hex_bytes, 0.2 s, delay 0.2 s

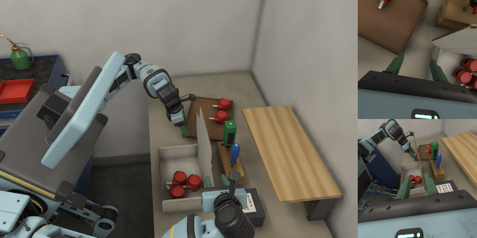R 94 720 521, -9 42 90, 99 0 10, 35. L 12 914 940, 34 94 2, 7 0 -100, 66. Base. Camera 1788, -1 68 74, 100 2 0

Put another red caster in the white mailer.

800800800800800800AD79B26468AF7E8805818454800800800
